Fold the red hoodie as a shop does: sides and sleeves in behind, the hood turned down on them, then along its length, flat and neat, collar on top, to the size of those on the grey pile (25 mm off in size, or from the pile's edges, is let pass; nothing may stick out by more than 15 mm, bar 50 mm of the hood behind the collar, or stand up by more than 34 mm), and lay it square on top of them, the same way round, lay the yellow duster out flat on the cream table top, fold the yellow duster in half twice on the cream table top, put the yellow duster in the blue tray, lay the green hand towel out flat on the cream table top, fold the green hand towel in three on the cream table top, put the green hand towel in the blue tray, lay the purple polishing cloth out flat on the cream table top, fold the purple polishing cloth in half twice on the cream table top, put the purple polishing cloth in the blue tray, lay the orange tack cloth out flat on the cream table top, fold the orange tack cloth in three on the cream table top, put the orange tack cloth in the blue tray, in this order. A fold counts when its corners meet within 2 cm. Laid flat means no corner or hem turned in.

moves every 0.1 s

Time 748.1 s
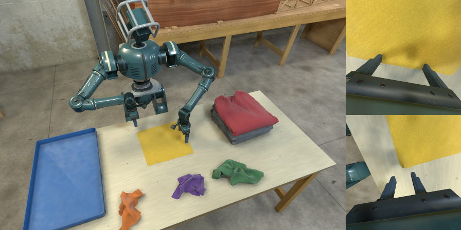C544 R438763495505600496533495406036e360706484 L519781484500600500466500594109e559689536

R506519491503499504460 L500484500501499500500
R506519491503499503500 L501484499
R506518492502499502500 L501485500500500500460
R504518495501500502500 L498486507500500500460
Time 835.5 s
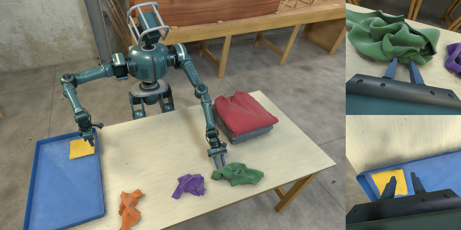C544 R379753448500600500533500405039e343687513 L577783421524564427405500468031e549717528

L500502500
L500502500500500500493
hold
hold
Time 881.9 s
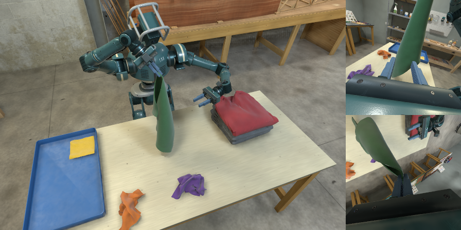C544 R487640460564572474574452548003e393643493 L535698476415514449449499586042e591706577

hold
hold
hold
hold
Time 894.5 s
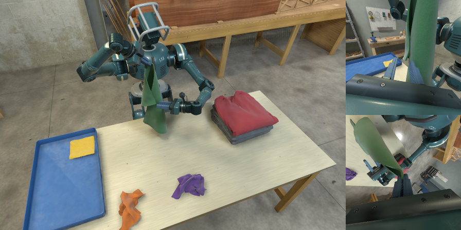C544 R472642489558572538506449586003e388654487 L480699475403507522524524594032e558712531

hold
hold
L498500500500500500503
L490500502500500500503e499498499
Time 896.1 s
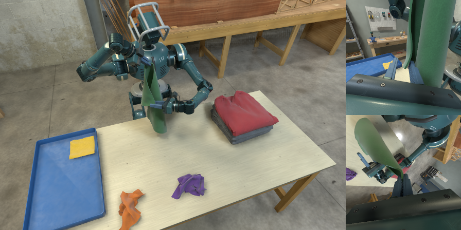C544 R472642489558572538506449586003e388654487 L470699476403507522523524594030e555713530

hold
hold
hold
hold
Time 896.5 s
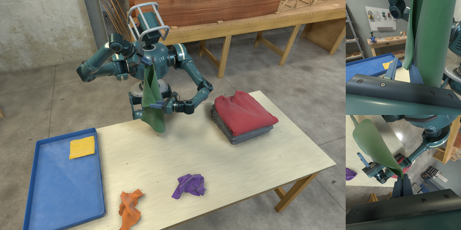C544 R472642489558572538506449586003e388654487 L470699476403507522523524594030e555713530

hold
hold
L500500500500500500470
hold
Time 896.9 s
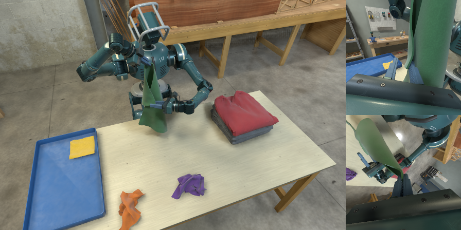C544 R472642490558572538506449586003e388654487 L470699476403507522523524594025e555712530

hold
hold
hold
hold
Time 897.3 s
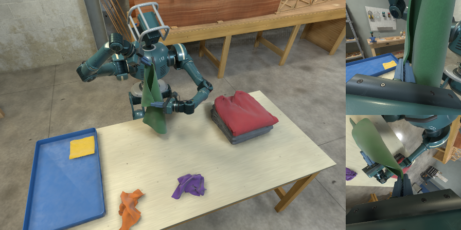C544 R472642489558572538506449586003e388654487 L470699476403507522523524594003e555712530

hold
hold
hold
hold
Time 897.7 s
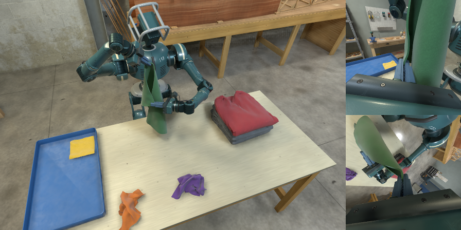C544 R472642490558572538506449586003e388654487 L470699476403507522523524594003e555713530

hold
hold
hold
hold
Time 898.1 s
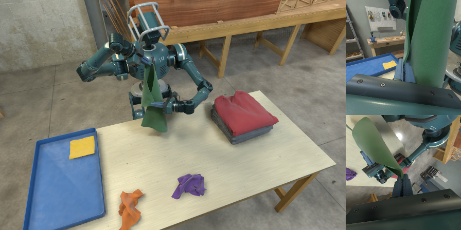C544 R472642489558572538506449586003e388654487 L470699476403507522523524594003e555713530

hold
hold
hold
hold
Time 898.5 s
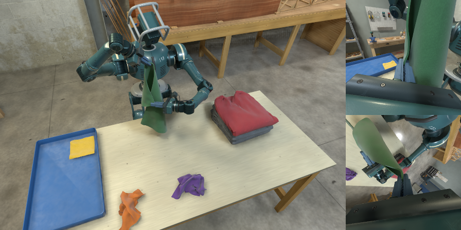C544 R472642490558572538506449586003e388654487 L470699476403507522523524594003e555713530

hold
hold
hold
hold
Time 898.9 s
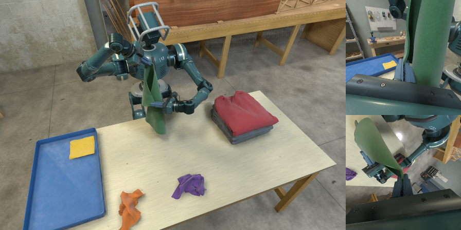C544 R472642489558572538506449586003e388654487 L470699476403507522523524594003e555713530

hold
hold
hold
hold
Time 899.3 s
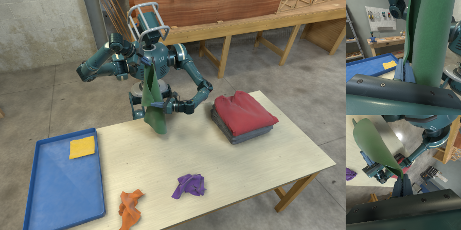C544 R472642489558572538506449586003e388654487 L470699476403507522523524594003e555713530

hold
hold
hold
hold
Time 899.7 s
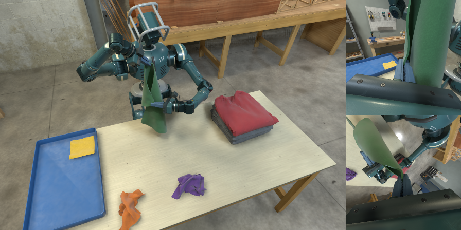C544 R472642489558572538506449586003e388654487 L470699476403507522523524594003e555713530

hold
hold
hold
hold
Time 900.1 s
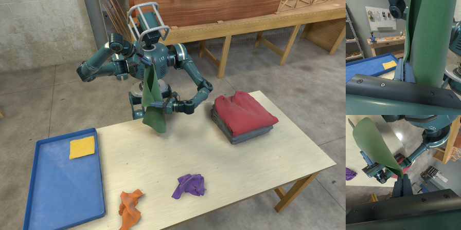C544 R472642489558572538506449586003e388654487 L470699476403507522523524594003e555713530

hold
hold
hold
hold
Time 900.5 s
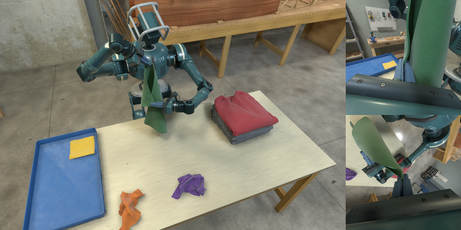C544 R472642489558572538506449586003e388654487 L470699476403507522523524594003e555713530

hold
hold
hold
hold
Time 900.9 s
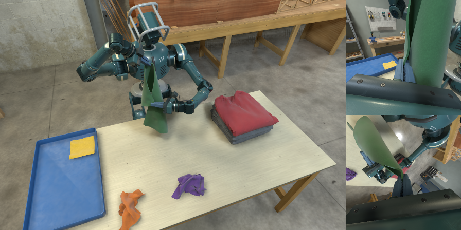C544 R472642489558572538506449586003e388654487 L470699476403507522523524594003e555713530

hold
hold
hold
hold
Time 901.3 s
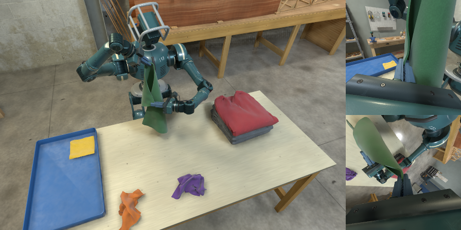C544 R472642490558572538506449586003e388654487 L470699476403507522523524594003e555713530

hold
hold
hold
hold
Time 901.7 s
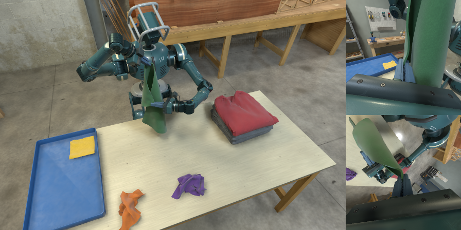C544 R472642490558572538506449586003e388654487 L470699476403507522523524594003e555713530

hold
hold
hold
hold
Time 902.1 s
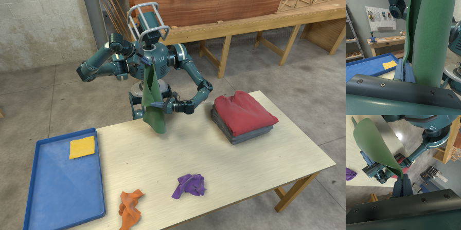C544 R472642489558572538506449586003e388654487 L470699476403507522523524594003e555713530

hold
hold
hold
hold
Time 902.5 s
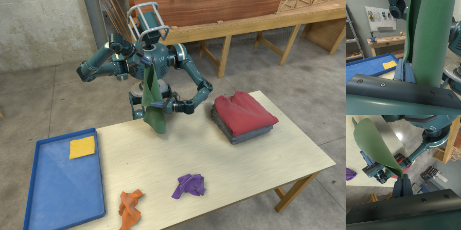C544 R472642489558572538506449586003e388654487 L470699476403507522523524594003e555713530

hold
hold
hold
hold
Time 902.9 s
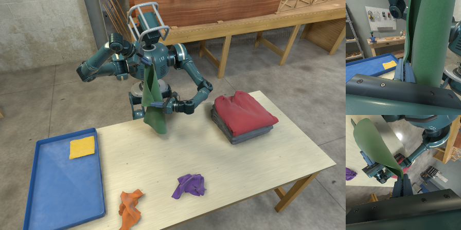C544 R472642489558572538506449586003e388654487 L470699476403507522523524594003e555713530

hold
hold
hold
hold
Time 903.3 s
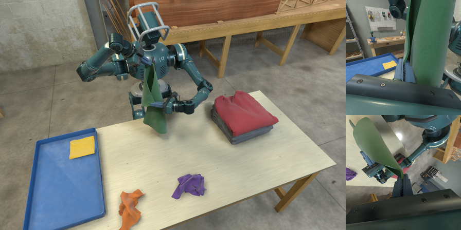C544 R472642489558572538506449586003e388654487 L470699476403507522523524594003e555713530

hold
hold
hold
hold
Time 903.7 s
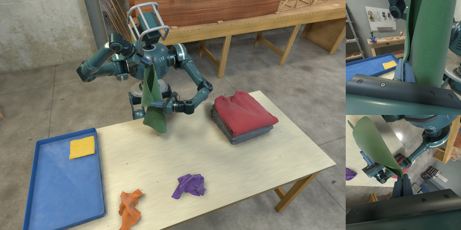C544 R472642489558572538506449586003e388654487 L470699476403507522523524594003e555713530

hold
hold
hold
hold
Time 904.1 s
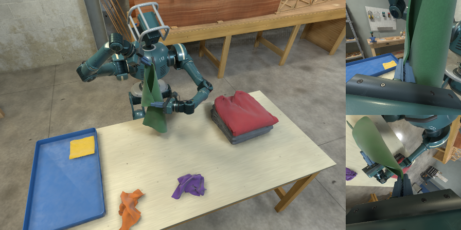C544 R472642489558572538506449586003e388654487 L470699476403507522523524594003e555713530

R496500502499500500500 L497498497496500498500
R493501504498501500500 L494496494493500496500
R491500504 L493495493493501495500
R491500504499501501500 L493496493492500495500
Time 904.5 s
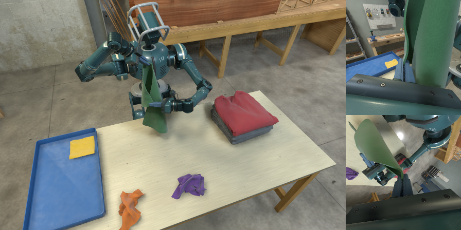C544 R470643491558573536507451587003e385654488 L469698474403512522525529592003e553709527

R492500504498501501500 L494496493492500496500
R492500505 L494496493492500496500
R492501505498501500500 L493495493492500496500
R492501504 L493496492492500496500
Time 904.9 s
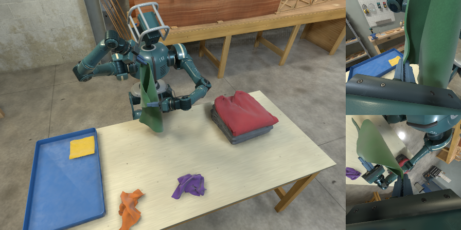C544 R465643493559574533509454588003e382655489 L466696471405523520528539588003e550704524

R492501504499501501500 L493495493492500496500
R492501504498501501500 L493494493492500496500
R492501504498501500500 L494494492492500496500
R492502504498501500500 L494494492492500496500
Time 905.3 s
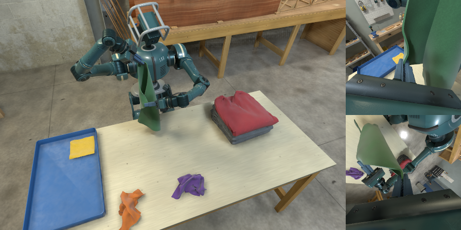C544 R462643494559575530511456589003e378655490 L463693467406531517531548582003e547699522

R492502505 L493495492492500495500
R492502505498501501500 L494495492492499495500
R492502505498502501500 L494494493492500496500
R492502505 L494493493492500496500
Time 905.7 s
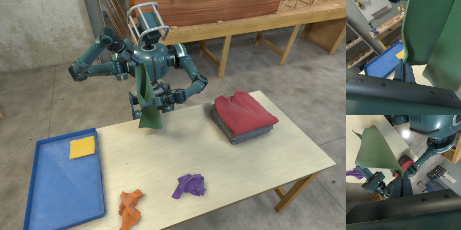C544 R458644496558577527513458590003e375656492 L460691464409539513534555576003e544693520

R491503504498501500500 L494493493492500496500
R491504504 L493493493492500496500
R492504505498501501500 L493493492492500496500
R493504505498501501500 L493492493492500496500
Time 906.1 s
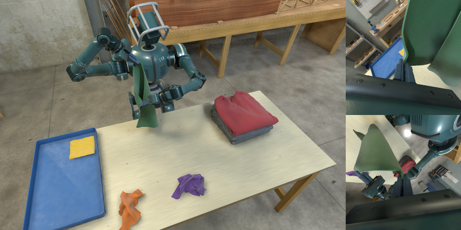C544 R455646498559577524515461591003e371658493 L457688461412546508538561569003e540688518

R492503504498501500500 L493492493492500496500
R492503504499501500500 L493492492492500496500
R492504504499501501500 L493492493492500496500
R492504504498502501500 L494492493492500495500
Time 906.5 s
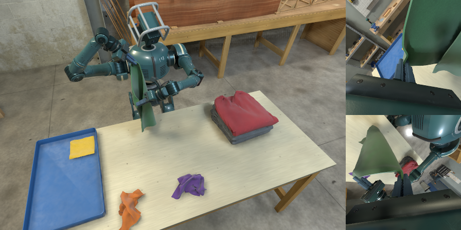C544 R451648500558578521517463591003e367659495 L454684458415552502542567561003e536682517

R492504504 L494492494492500495500
R492504503498501500500e490502507 L494491494492500496500
R492505502498501500500 L493491494492500496500
R492505502498501501500 L493491494491500496500
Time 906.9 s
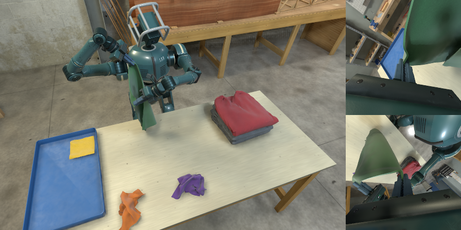C544 R447650501559579518519465592003e363660498 L451680455419558496548570553003e531676517

R492505503498501501500 L493491494491499496500
R492505503498502500500 L494492494492500496500
R492505503 L494492494492500496500
R492504503499501501500 L493492494492500496500
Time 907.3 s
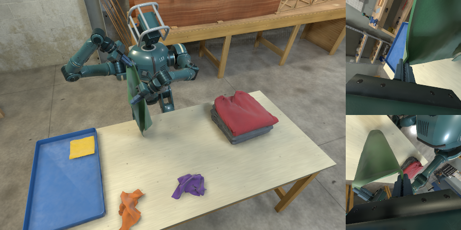C544 R444652503559580514521468592003e359662500 L449677452422562489551573545003e528672517

R493504503498501501500 L493492494492500496500
R493505502 L494492494492500496500
R492505501499501500500 L493491495492500495500
R492505500498502501500 L493491496492499495500
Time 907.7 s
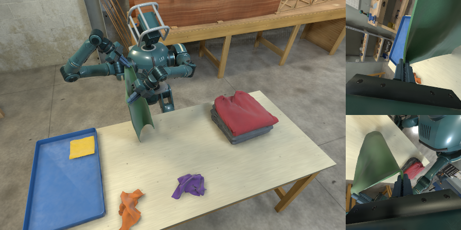C544 R441654503558580512522470593003e356664502 L445673450427566481557574535003e523667518

R492505501 L493491497492499496500
R492505502498501501500 L494492497492500496500
R492505501 L493492496492500496500
R492505501499501500500 L493492495492500496500
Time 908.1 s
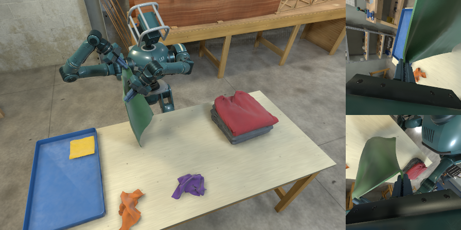C544 R437656504558581508524473593003e354666504 L443669449431567474561574528003e520663519

R492504500499502500500 L493492496491500495500
R492503500498502501500 L493492497491500495500
R492504500 L493492497492500496500
R493504500499501500500 L493492497492499496500
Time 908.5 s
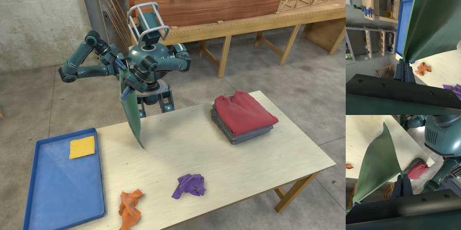C544 R434659503557582505527476593003e351668506 L439665447436568465567572517003e516659520

R493504500499501500500 L493492497492499496500
R492504500498501501500 L493492497492500496500
R492504500498501501500 L494491496491500496500
R493504501499501501500 L495492496492500496500
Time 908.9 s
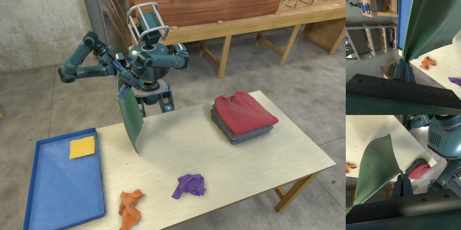C544 R430660503557582501529479593003e348671508 L436662446440567456572569509003e513656522

R496502501 L497495497495499497500
L499498498498499499500
hold
R500500501
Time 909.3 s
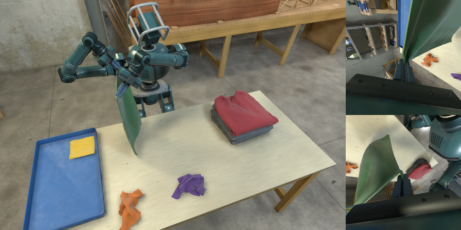C544 R429661503557582500529479593003e348671509 L435660446442567454573568506003e512655522

hold
hold
hold
hold
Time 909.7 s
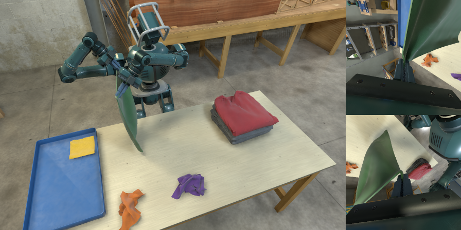C544 R429661503557582500529479593003e348671509 L434660446442567454573568506003e512655522

hold
hold
hold
hold
